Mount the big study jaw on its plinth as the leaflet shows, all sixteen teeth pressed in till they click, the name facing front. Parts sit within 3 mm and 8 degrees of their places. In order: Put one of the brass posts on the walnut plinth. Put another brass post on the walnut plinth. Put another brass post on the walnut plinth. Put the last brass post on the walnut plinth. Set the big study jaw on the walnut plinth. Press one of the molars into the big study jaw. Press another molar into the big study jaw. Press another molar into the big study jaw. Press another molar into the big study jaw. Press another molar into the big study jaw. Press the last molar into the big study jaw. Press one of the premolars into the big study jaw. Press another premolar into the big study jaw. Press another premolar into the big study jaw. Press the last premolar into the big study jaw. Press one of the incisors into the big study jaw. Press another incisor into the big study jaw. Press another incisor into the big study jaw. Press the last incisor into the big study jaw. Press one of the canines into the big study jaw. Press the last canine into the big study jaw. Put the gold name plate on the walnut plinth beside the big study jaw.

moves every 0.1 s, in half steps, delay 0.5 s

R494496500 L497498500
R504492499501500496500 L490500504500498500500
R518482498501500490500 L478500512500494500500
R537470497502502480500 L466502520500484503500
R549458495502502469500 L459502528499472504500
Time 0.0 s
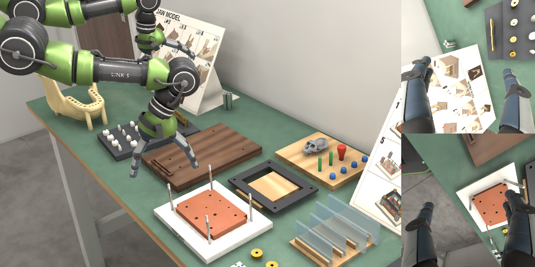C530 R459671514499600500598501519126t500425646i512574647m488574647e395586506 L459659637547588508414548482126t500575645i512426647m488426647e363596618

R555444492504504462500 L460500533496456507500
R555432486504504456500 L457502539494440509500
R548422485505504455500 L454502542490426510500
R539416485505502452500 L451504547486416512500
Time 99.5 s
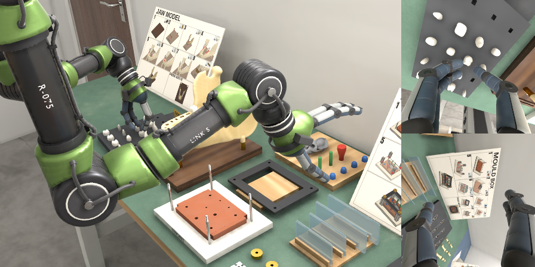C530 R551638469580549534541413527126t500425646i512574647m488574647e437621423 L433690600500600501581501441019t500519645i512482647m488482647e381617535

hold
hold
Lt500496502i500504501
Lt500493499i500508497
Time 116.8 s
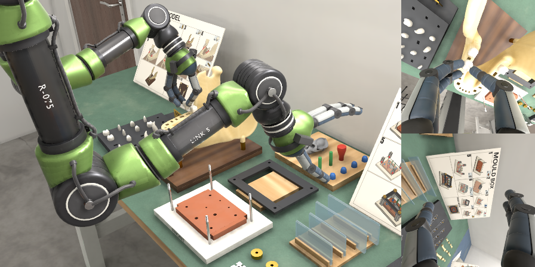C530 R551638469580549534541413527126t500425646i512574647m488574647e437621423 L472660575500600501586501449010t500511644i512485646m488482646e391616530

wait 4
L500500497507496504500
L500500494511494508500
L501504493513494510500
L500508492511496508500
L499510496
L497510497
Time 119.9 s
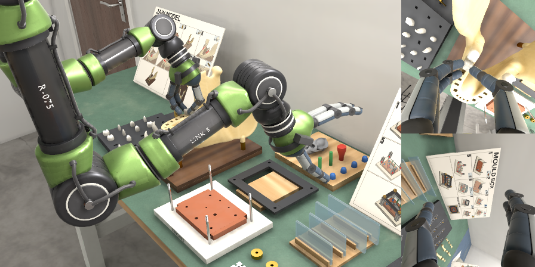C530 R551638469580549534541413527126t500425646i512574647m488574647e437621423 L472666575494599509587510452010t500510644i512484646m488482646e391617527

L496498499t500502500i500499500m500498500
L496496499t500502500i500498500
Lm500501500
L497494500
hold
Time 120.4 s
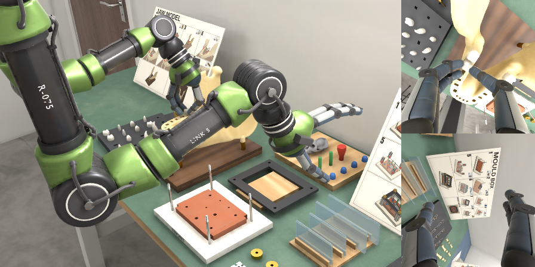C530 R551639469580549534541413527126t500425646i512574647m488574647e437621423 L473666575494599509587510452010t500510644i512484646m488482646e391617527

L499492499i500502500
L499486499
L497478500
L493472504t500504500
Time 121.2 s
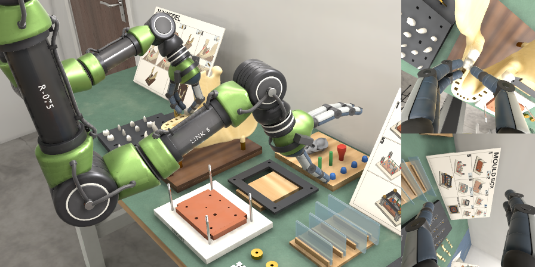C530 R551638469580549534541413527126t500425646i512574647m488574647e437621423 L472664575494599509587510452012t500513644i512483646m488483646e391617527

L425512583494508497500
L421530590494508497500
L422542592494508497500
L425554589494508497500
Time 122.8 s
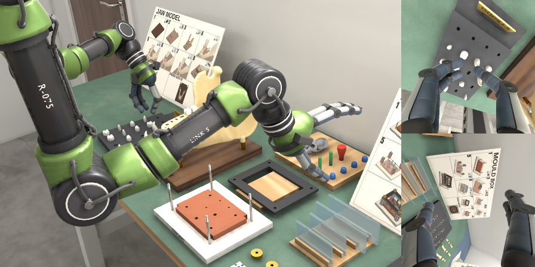C530 R551638470580549534541413527126t500425646i512574647m488574647e437621423 L439682613500600501581500442019t500519646i512482647m488482646e386612547

L499500499
hold
hold
hold
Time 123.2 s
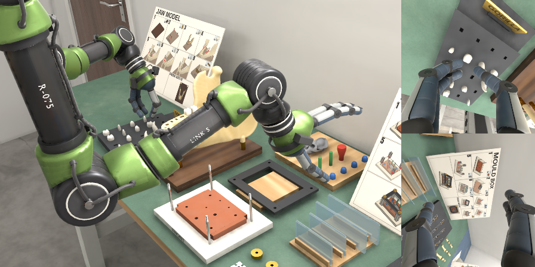C530 R551638470580549534541413527126t500425646i512574647m488574647e437621423 L438685614500600501581501441019t500519646i512482647m488482646e387611548

L499512499
L497526500
L496536499
L496538499
L499532499
L499522499
L499512499
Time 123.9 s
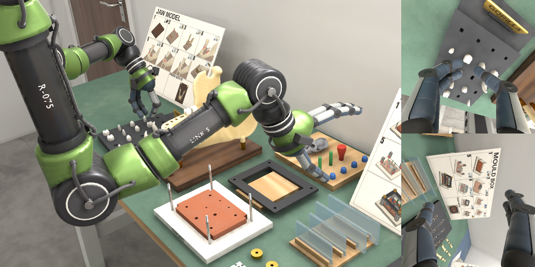C530 R551638469580549534541413527126t500425646i512574647m488574647e437621423 L438686614500600501581501441019t500519646i512482647m488482646e387611548

hold
hold
hold
Lt500496501i500504501
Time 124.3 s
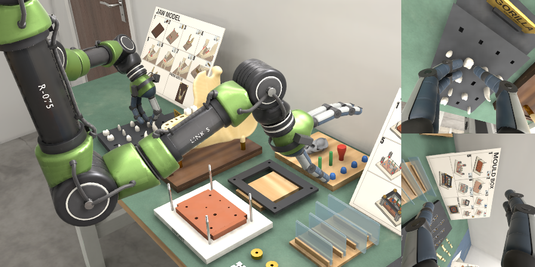C530 R551638470580549534541413527126t500425646i512574647m488574647e437621423 L438693614500600501581501441019t500519646i512482647m488482646e388610551

Lt500493499i500508497
Lt500492498i500508497
Lt500491497i500508497
Lt500490496i500508497
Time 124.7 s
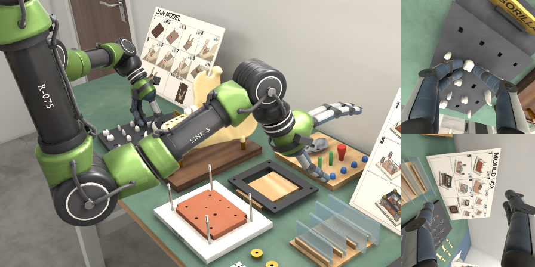C530 R551638469580549534541413527126t500425646i512574647m488574647e437621423 L437694614500600501581501441019t500519646i512482647m488482646e388610551

Lt500490496
Lt500490496
hold
Lt500492497
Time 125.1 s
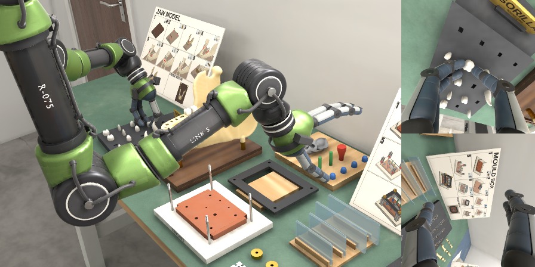C530 R551638470580549534541413527126t500425646i512574647m488574647e437621423 L437694614500600501581501441012t500514645i512486646m488482646e388610551

Li500510496
hold
hold
L499496499
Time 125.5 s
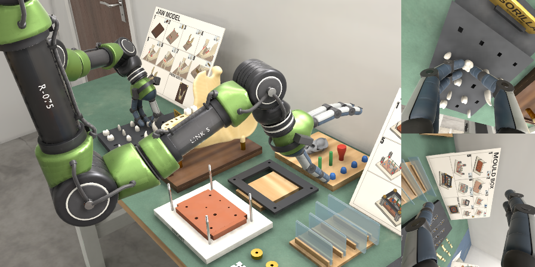C530 R551638469580549534541413527126t500425646i512574647m488574647e437621423 L438694614500600501581501441011t500512644i512485646m488482646e388610551

L499490499
L499484499
L499476499
L499468496
L503458491500498500500
L515444479
L530430463
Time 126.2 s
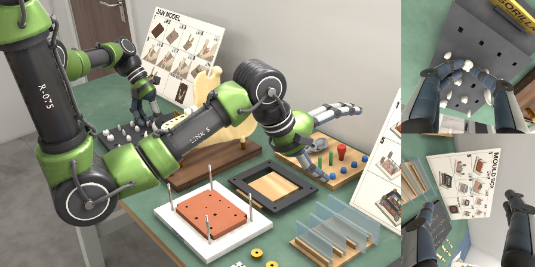C530 R551638469580549534541413527126t500425646i512574647m488574647e437621423 L438693614500600501581501441011t500511644i512485646m488482646e388610551

L547422445500498500500
L561418434500496500500
L572416422500494500500
L578416414
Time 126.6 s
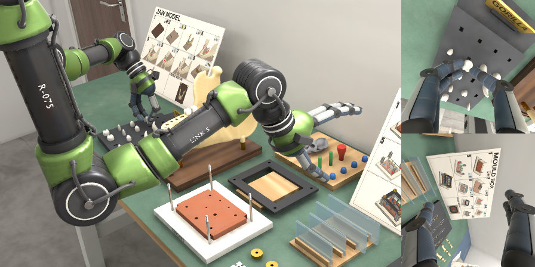C530 R551638470580549534541413527126t500425646i512574647m488574647e437621423 L438688614500600501581501442010t500511644i512485646m488482646e387611549

L578422411499494499500
L576428410
L575434408499494499500
L573438407
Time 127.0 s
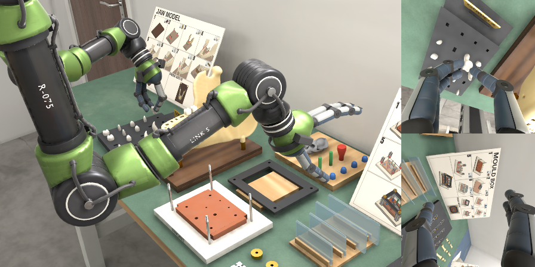C530 R551638469580549534541413527126t500425646i512574647m488574647e437621423 L448674604500600502582501443010t500511644i512485646m488482646e387614540

L572448403499494499500
L569458400499494499500
L565470401
L559482407500496500500
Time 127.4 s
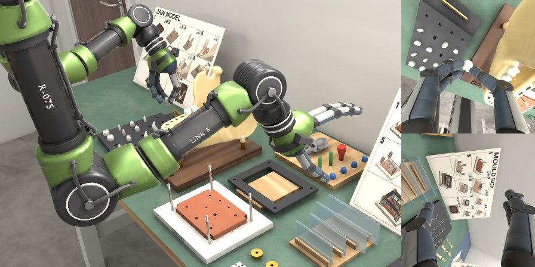C530 R551638469580549534541413527126t500425646i512574647m488574647e437621423 L461661589500600502584501446010t500511644i512485646m488482646e389616534

L554498418
L547514431
L535526450499498499500
L522532466
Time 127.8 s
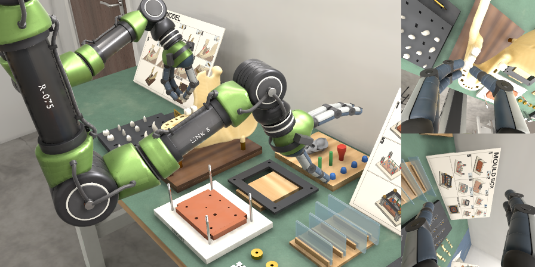C530 R551638469580549534541413527126t500425646i512574647m488574647e437621423 L472654575500600501586501448010t500511644i512485646m488482646e391616530

L510530481
L503526491
hold
hold
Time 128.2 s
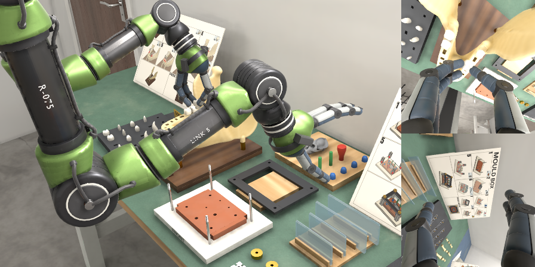C530 R551639469580549534541413527126t500425646i512574647m488574647e437621423 L482655561500600502586501450010t500511644i512485646m488482646e394616526

hold
L497500500
hold
hold
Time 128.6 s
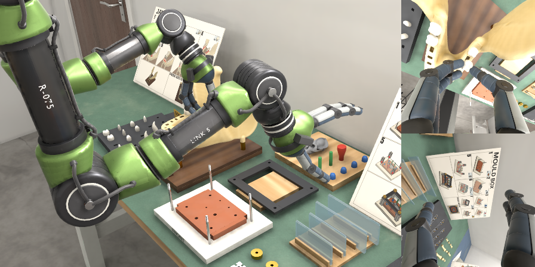C530 R551638469580549534541413527126t500425646i512574647m488574647e437621423 L483660558500600501587501450010t500511644i512485646m488482646e393616525

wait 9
L497504500506498503500
L497508500510498507500
L497512500
L497512500
L497512500
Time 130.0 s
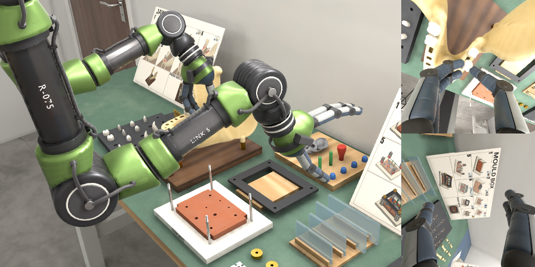C530 R551638469580549534541413527126t500425646i512574647m488574647e437621423 L483660559500600501587500450010t500511644i512485646m488482646e393617525

L497510500
L497510500
L499508499
L499508499
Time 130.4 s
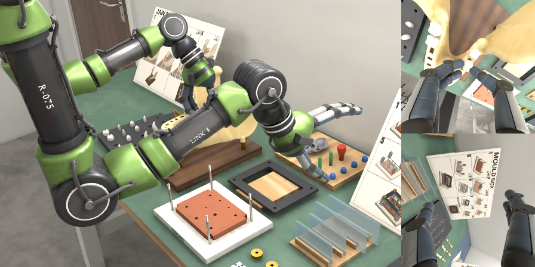C530 R551639469580549534541413527126t500425646i512574647m488574647e437621423 L483662559497600505587505451010t500511644i512485646m488482646e394617525

hold
L497506500
hold
hold
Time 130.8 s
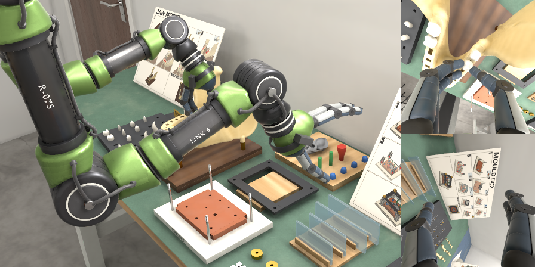C530 R551638469580549534541413527126t500425646i512574647m488574647e437621423 L483664559497600505587505451010t500511644i512485646m488482646e394617525

L497500500
L497494500
L497490500
L499486499
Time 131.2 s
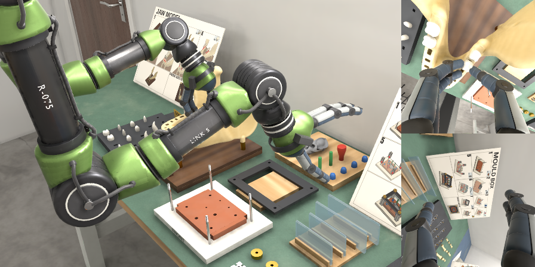C530 R551638469580549534541413527126t500425646i512574647m488574647e437621423 L483664559497600506587505451010t500511644i512484646m488482646e394617525

L499482499
L499482499
hold
hold
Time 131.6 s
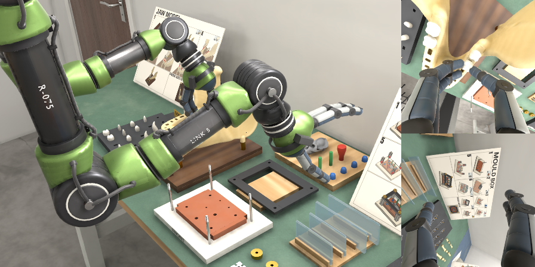C530 R551639469580549534541413527126t500425646i512574647m488574647e437621423 L483663559497600505587505451010t500511644i512484646m488482646e394617525

hold
L497498500
hold
hold
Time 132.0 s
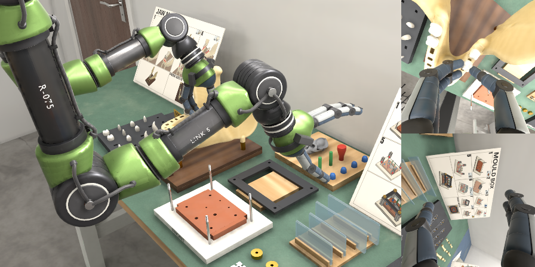C530 R551638469580549534541413527126t500425646i512574647m488574647e437621423 L483661559497600505587505451010t500511644i512484646m488482646e394616525

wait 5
L500502497500498500500
L503506494500496500500
L501510496
L500510497
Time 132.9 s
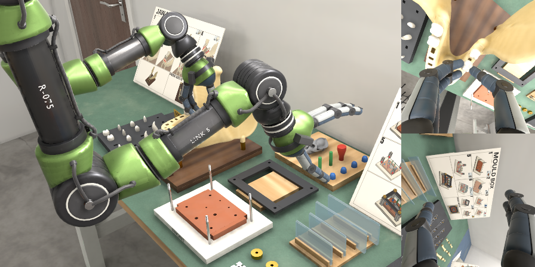C530 R551638469580549534541413527126t500425646i512574647m488574647e437621423 L483661559497600505587505451010t500511644i512484646m488482646e394616525

L497510500
L497508500
L497508500
L496506499
L497506497
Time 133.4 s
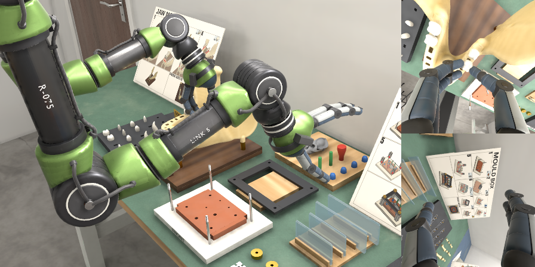C530 R551638469580549534541413527126t500425646i512574647m488574647e437621423 L484662558497600505588505453010t500511644i512484646m488482646e394616524

L499504499
hold
hold
L497500500
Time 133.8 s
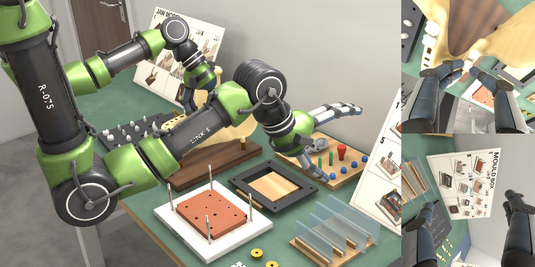C530 R551638469580549534541413527126t500425646i512574647m488574647e437621423 L484664559497600505588505453010t500511644i512484646m488482646e394617524

hold
hold
L499502499
L499504499
L499508499
